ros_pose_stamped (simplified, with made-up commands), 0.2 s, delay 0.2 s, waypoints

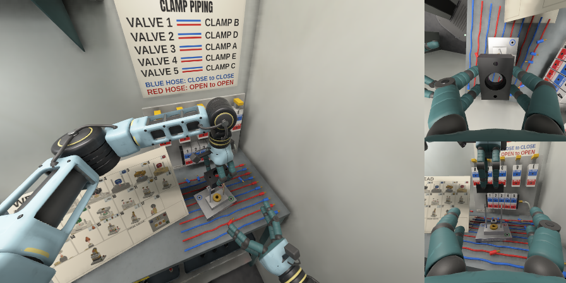R 357 -65 1011, 77 64 7, 64 -77 0, 112, tips 19 -66 131, 19 66 131, -19 66 131, -19 -66 131. L 462 44 1073, 0 0 -100, 76 65 0, 47, tips 19 32 130, 19 -31 131, -19 -31 131, -19 32 131. Base. Camera 138 13 1469, 77 12 -62, 16 -99 0
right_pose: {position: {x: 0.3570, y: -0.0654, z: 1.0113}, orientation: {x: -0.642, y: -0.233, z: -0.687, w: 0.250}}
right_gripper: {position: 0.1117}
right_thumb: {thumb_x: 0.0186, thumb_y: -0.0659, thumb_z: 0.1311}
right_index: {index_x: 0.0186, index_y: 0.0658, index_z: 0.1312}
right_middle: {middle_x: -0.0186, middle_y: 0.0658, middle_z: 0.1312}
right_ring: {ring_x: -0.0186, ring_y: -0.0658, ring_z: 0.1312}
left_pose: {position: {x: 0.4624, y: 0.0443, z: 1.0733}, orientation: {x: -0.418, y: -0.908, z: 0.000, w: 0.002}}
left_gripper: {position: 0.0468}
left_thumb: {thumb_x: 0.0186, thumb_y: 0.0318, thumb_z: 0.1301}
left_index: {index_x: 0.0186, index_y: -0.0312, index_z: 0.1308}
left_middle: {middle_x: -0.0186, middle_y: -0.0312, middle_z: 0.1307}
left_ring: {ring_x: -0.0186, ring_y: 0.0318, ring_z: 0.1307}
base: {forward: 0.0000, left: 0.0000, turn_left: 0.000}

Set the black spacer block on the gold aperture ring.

right_pose: {position: {x: 0.3570, y: -0.0656, z: 1.0113}, orientation: {x: -0.639, y: -0.236, z: -0.688, w: 0.250}}
right_thumb: {thumb_x: 0.0186, thumb_y: -0.0658, thumb_z: 0.1312}
right_index: {index_x: 0.0186, index_y: 0.0657, index_z: 0.1312}
right_middle: {middle_x: -0.0186, middle_y: 0.0657, middle_z: 0.1312}
right_ring: {ring_x: -0.0186, ring_y: -0.0657, ring_z: 0.1312}
left_pose: {position: {x: 0.4695, y: 0.0474, z: 1.0604}, orientation: {x: -0.422, y: -0.907, z: 0.000, w: 0.000}}
left_gripper: {position: 0.0324}
left_thumb: {thumb_x: 0.0185, thumb_y: 0.0042, thumb_z: 0.1212}
left_index: {index_x: 0.0186, index_y: 0.0118, index_z: 0.1117}
left_middle: {middle_x: -0.0186, middle_y: 0.0117, middle_z: 0.1116}
left_ring: {ring_x: -0.0186, ring_y: -0.0113, ring_z: 0.1117}
base: {forward: 0.0005, left: -0.0007, turn_left: 0.000}
